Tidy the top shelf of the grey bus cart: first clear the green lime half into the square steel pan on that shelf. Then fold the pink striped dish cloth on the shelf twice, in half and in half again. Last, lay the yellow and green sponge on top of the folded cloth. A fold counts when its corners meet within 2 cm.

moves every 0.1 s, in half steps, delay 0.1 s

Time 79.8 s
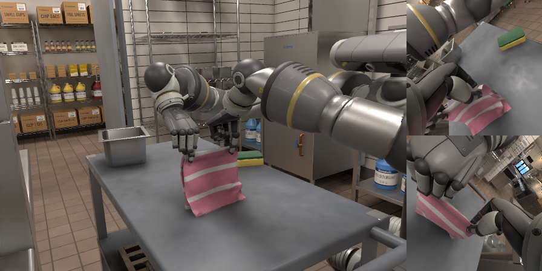C514 R489556421500600500553500415000t513531606i514543606m505538553r492536547l482535543e520538495 L512556435500600500553500415000t513471604i515458605m505462553r491464547l482465543e576535363

R470558556 L470558558
R470560556 L470560558e478504549
R470560556 L470558556e480484549
R471552553 L472550551e483492550
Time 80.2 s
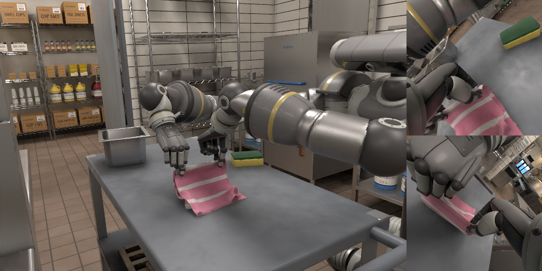C514 R482569433500600500553500415000t513531606i514543606m505538553r492536547l482535543e521544503 L506569448501600500553500415000t513471604i515458605m505462553r491464547l482465543e571538374

R473546547 L476544548e485512552
R479536539 L477536539e488518547
R484528531 L484528531
R490512517 L490514517
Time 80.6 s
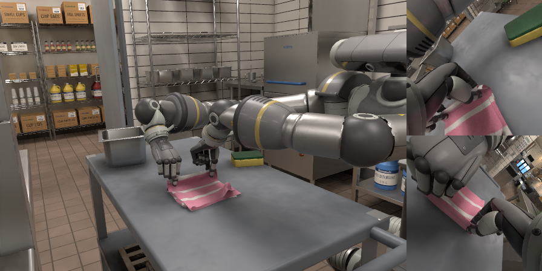C514 R477579443500600500553500415000t513531606i514543606m505538553r492536547l482535543e522547508 L500579458500600500553500415000t513471604i515458605m505462553r491464547l482465543e568539385

R497504505 L497504505
hold
hold
Ri503483493 Li503516493
Rt501512495i502490496m500499502r500499501l500500501 Lt501490497i501509496m500501502r500500501l500500501
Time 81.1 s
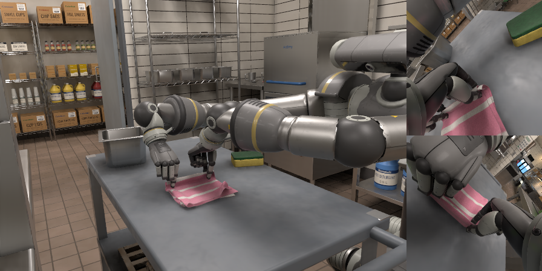C514 R475580446500600500553500415000t513531606i514543606m505538553r492536547l482535543e522548509 L499581460500600500553500415000t512471604i514458605m505462553r491464547l482465543e567540387

Rt500499498i499505500m500500505r500499503l500499503 Lt501502500i500494500m500502506r500502505l500501503
Rt500490499i498516500m500499508r500497506l500499504 L500500500t501509500i499484500m500500507l501503505
Rt500489499i498521500m500499507r500499507 Lt500511501i498483500m500500508r500502506l501502505
Ri499518499m500500505 Li499487500m500501503
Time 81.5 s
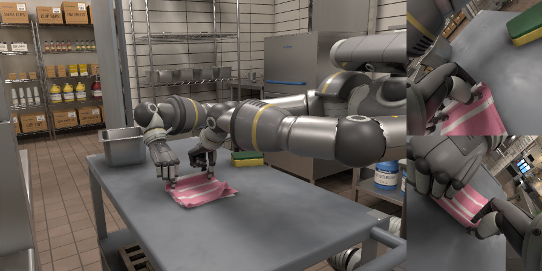C514 R475580446500600500553500415005t513526604i513550607m505537559r492534551l482534546e522548508 L499581460500600500553500415007t513475604i514449605m506463559r492466552l482467547e567540387

Rt500495500i500506499m500500502l500500501 Lt500504500m500501503l500500502
Rt500499500i500499500r500500501l500500501 Li500499500r500500502
Rl500500501 Ll500500501
Rl500500501
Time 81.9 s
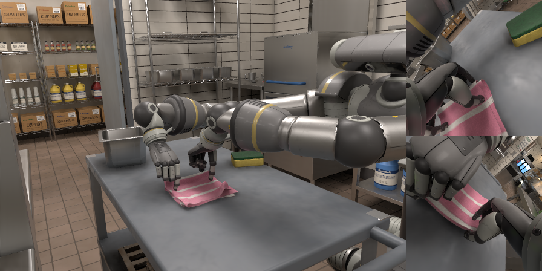C514 R475580446500600500553500415017t513519604i513561605m505537562r492534555l481534548e522548508 L499581460500600500553500415016t513481604i513440605m506464563r492466555l482467549e567540387

Rl501499502
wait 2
R490486517t500497500i500503500 L492486517t500504500i500497500
R482468532t500493500i500507500 L484468531t500508500i500493500
R481442538t500490500i500509500 L486440526t500510500i500491500
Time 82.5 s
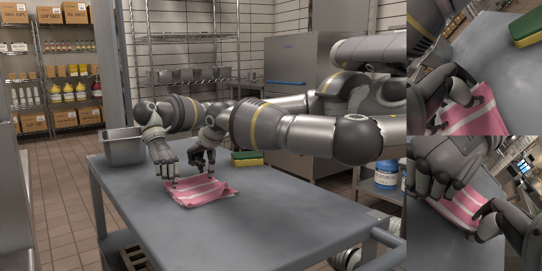C514 R474578448500600500553500415019t513518604i513561606m505537562r492534555l482533550e522547509 L498579462500600500553500415019t513483604i513438605m506464563r492466556l482467550e567540389

R486422531 L498422501t500507500e503442510
R490426517t500496500 L520442457500502500500e512446451
R496446507 L539476423e521476403
R496476501 L546502403500502500500e529500384
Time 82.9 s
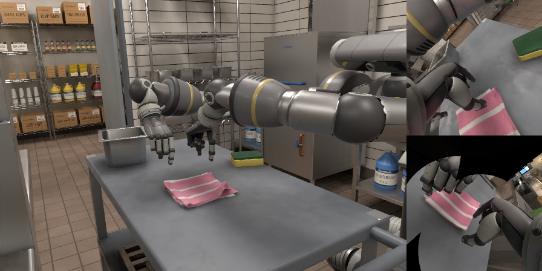C514 R472564454500600500553500415031t513509604i513569606m505537562r492534555l482533550e522540508 L500566459500600500552500415031t513491604i513431605m506464563r492466556l482467550e568530390

L543506407500504500500e534514396
R501496502 L536512432
L522520457
L509518481
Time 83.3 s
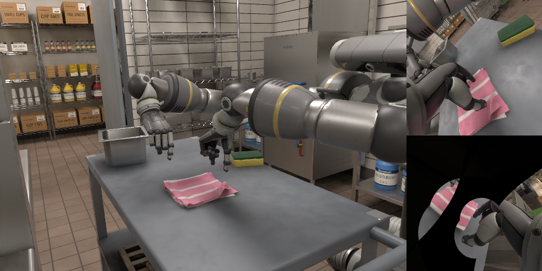C514 R471562454500600500553500415031t513509604i513569606m505537562r492534555l482533550e522539507 L508568442499600500551500414031t513491604i513431605m506464563r492466556l482467550e573532368

L503508495
hold
hold
R516506506495502497500t500503500i500499500 L499502502505502503500t500497500i500502500
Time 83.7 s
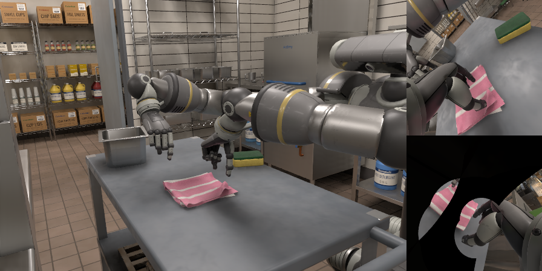C514 R471562454500600500553500415031t513509604i513569606m505537562r492534555l482533550e522539507 L509569440500600500551500414031t513491604i513431605m506464563r492466556l482467550e575534366

R533512514490502494500t500506500i500496500e515518554 L498506507510502506500t500494500i500505500
R545516521488504493500t500506500e521522569 L497506511512502507500
R551516519487504491500t500505500i500495500e528522571 L497506513514502507500t500495500i500505500
R553520521485504490500t500504500i500495500 L497508513515502508500t500496500i500505500
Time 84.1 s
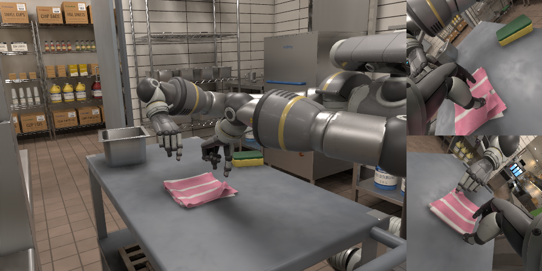C514 R479564456504600493551493414024t513514604i513566606m505537562r492534555l482533550e524542516 L508571442496600507549508413024t513486604i513435605m506464563r492466556l482467550e575537364

R551522519485504492500t500504500i500494500 L497510513515502508500t500496500i500505500
R550526516488504493500t500504500i500494500 L497514511512502507500t500496500i500505500
R547532512490504494500t500504500i500494500 L497518511509502504500t500496500i500505500
R539542508495502495500t500504500i500494500 L496522509505502503500t500496500i500505500
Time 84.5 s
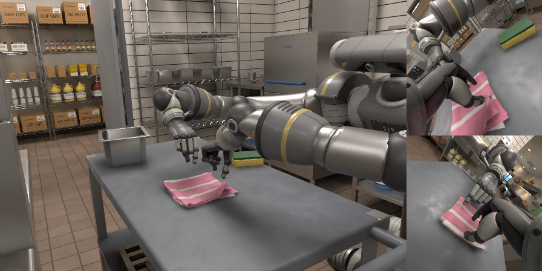C514 R490569460509598484547481414016t513519605i513559606m505537562r492534555l482533550e531547530 L507573445491598517547519414016t513481604i513441605m506464563r492466556l482467550e576542363

R532548504t500504500i500494500 L496524507t500496500i500505500
R523542500t499504500i500494500 L497526505t500496500i500505500
R512534499t500504500i501493500 L499524502t499496500i500505500
R504526499t500504500i501493500 L499522502t499496500i500505500
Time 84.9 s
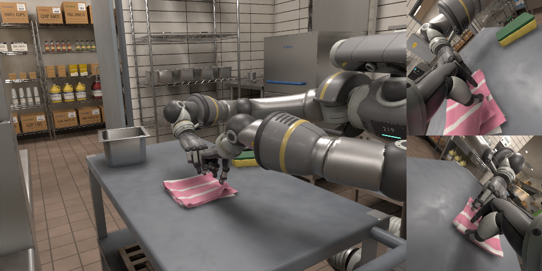C514 R496578460510598482547480414008t513523605i513552606m505537562r492534555l482533550e536550537 L507578447490598518546521414009t513477605i513447606m506464563r492466556l482467550e576546364

R502520499t500505500i501493500 L498520501t500495500i501506500
R500512500t500505500i501493499 L500512500t500495500i501506500
R500506500t500504500i501493498 Lt500496500i501506500
Rt500505500i501494498 L500506500t500496500i500506499
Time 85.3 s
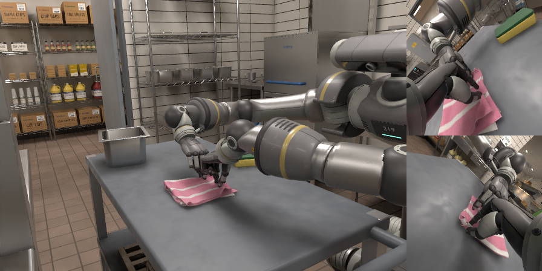C514 R497581460510598482547480414000t512529605i514544606m505537562r492534555l482533550e537551537 L506581447490598518546521414000t512471604i514453606m506464563r492466556l482467550e576548364

Rt500505500 Lt500496500i501506498
Rt500506500 Lt500496500i501506498
Rt500507499 Lt500496500i500503499
Rt500503499i500499500 Lt500495500
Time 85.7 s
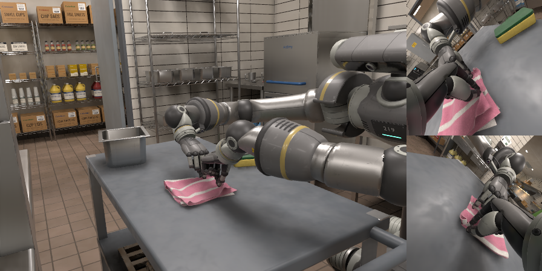C514 R497581460510598482547480414000t512531605i514543605m505537562r492534555l482533550e537551537 L506581447490598518546521414000t512467605i514458605m506464563r492466556l482467550e576549364

Rt501509497i501493498m500500499 L503504495t500495500
Rt502515495i502487495m500500497r500500498l500500498 L505504488t501494500
Rt502518493i503483493 L508504483t501494500
Rt502518493m500500497r500500497l501500498 L509504481
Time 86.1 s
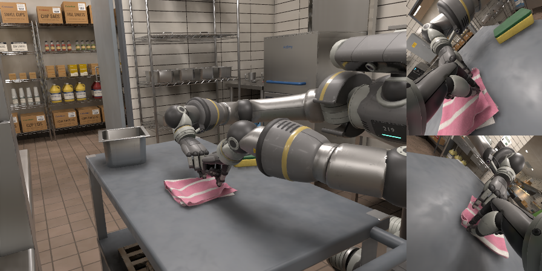C514 R496581460510598482547480414000t512532605i515543606m505537560r492534554l482533549e536551537 L507581445490598518546521414000t512464605i514455606m506464563r492466556l482467550e576549363

Rm500500497l501501498 L510504483i501506498e510496483
Rr500500498 L510504483e510494483
Rm500500497r500500498l500500498 L509502481t501495499i501505499
Rr500500498l500500498 L510502483t502489497i502510497m500500498r500500499l500500499
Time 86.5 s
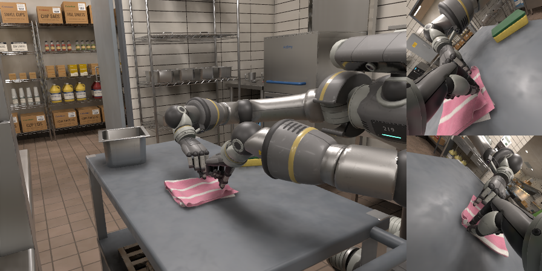C514 R497581460510598482547479414000t512532605i514543605m505537557r492534552l483534546e537551537 L509581442490598518546521414000t511462605i513454606m505464563r492466556l482467550e578548360

Rm500500498r500500498 L507502486t503484494i503516494m500500497r500500497l500500498
Rm500500498r500500498l500500498 Lt503482493i503520492l501500498
Rr500500498l500501498 Lm500500497l501500498
Rm500501498r500501498 Lr500500498l501499498
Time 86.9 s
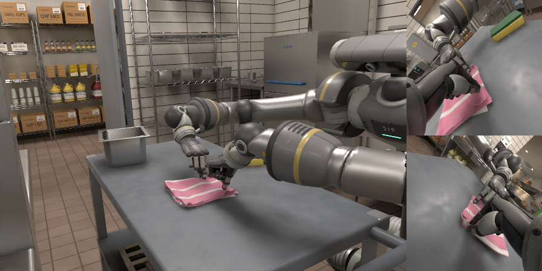C514 R497581460510598482547479414000t512532605i514543605m505537554r492534549l482533544e537551537 L511581440490598518546521414000t511460604i516455606m505462561r492466553l482467548e580549357

Lm500500497r500500498
L501502496r500500498l500500498
Rr499501499l500501500 L505502488m500500497r500500498l500500498
L509502481r500500498
L509502481r500500498l500500498
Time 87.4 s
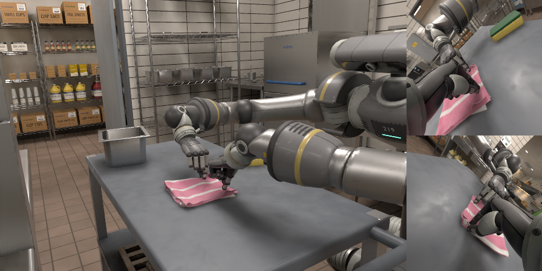C514 R497581460510598482547479414000t512532605i514543605m505538553r492535548l482535543e537551537 L511581439490598518546521414000t510460604i515455606m505462559r492466551l482467546e581549356

Rr500501499 L509502481m500500497r500499498l500499498
L509500481
R498494499 L508484483
R498478501 L505464488m500500498r500499499l500499499
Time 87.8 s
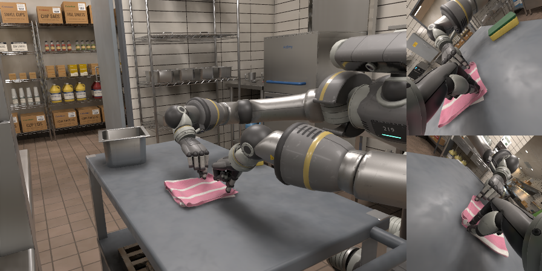C514 R497581460510598482547479414000t512532605i514543605m505538553r491536547l482535543e537551537 L513581434490598518546521414000t509459604i515455606m505461557r492466548l482466543e583549353

R500460500t502518493 L504452493m500500498e502470493
R502450499 L505454495e503470495
R500462500 L503470497r499499499
R500486500 L499488498m500501498
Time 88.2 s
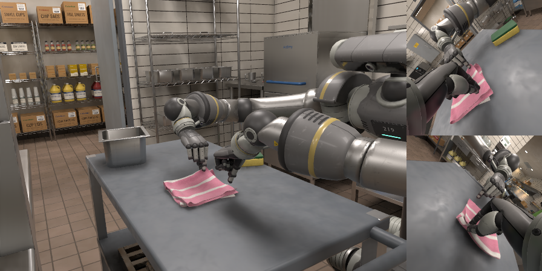C514 R497574460510598482547479414000t512532605i514543605m505538553r492536547l482535543e536549537 L514572432490598518546521414000t509460604i515456606m505461556r492465547l482465542e584544351

Lt503503500i499502499m500503500r500500503l500501503
Lm500503503r500501505l501502505
R500498500 Lm500502505r500501506l501502505
Lt503495498i501506498r500501504
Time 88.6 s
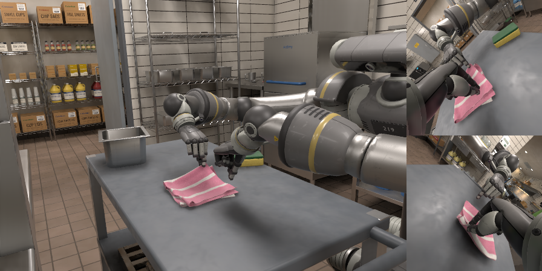C514 R497572460510598482547479414000t512532605i514543605m505538553r492536547l482535543e536548537 L514571432490598518546521414000t510463605i514455606m505463556r492465550l482466545e584543351

Li501507498m500500501r500500501l500500501
L500502500m500500499r500500499l500499499
R500506500 L500504506t502495498i501506498m500500498r500500498
R499520496 L497510519i501505498
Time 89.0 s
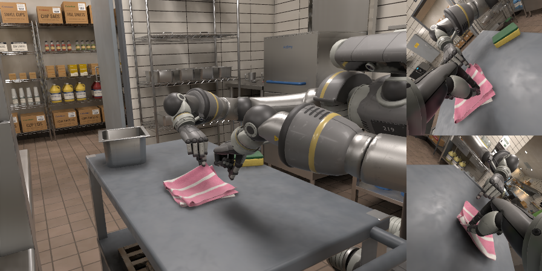C514 R496572460510598482547479414000t512532605i514543605m505538553r492536547l482535543e536548537 L514571432490598518546521414000t511464604i514456606m505464559r492466553l482467547e584543351

R498532494 L496518532t502495498
R498538494 L497524534
R499534496e500504500 L498526530
R499526498 L497528521m500500499
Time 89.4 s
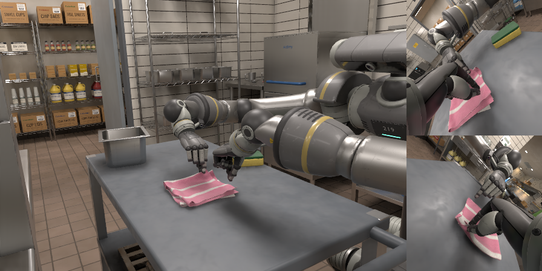C514 R496578459510598482547479414000t512532605i514543605m505538553r492536547l482535543e536550536 L514574438490598518546520414000t511464604i514456605m505464558r492466551l482466547e582545354

R500516500 L499530513i501504499
R500510500 L499526504t502496499
R500508500 L501520502
Lt502489497i501508497
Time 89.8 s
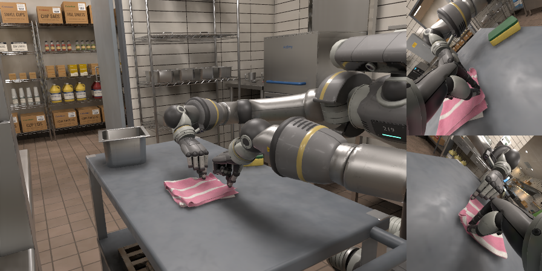C514 R496581459510598482547479414000t512532605i514543605m505538553r492536547l482535543e536550537 L514580441490598518546521414000t511464604i515456606m505463557r492466551l482466547e581548356

R500508500 Lt503482494i502514494m500500499r500499499l500500499
Lt503481494i502516493m500500498r500500498l500500498
Lm501500497r500500498
Lr500500498l500499498
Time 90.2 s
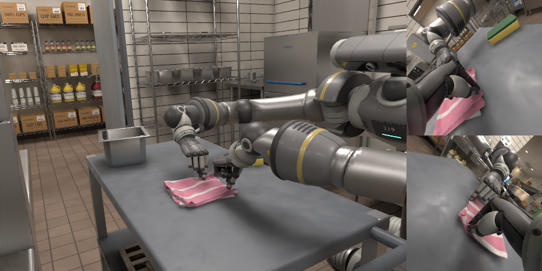C514 R496581459510598482547479414000t512533605i514543605m505538553r492536547l482535543e536551537 L514581441490598518546521414000t509461604i514456605m505463556r492465551l482466546e581549356

Lt506482493i503516493m500500498r500499498
L498502499m500500498
Ll500499499
Lm500500498r500499499
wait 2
L498500494e503494495
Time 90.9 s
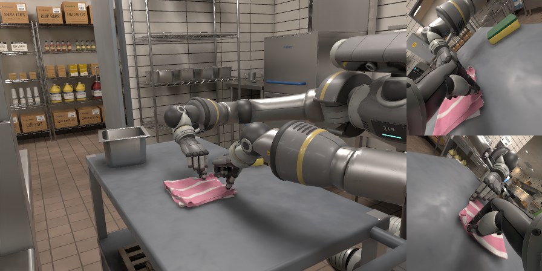C514 R496581459510598482547479414000t512533605i514543605m505538553r492536547l482535543e536551537 L514581441490598518546521414000t508460604i515458605m505462555r492464547l481465543e581549356

L499500488e506494490
L500502485
L502502485t507483494
L502500485
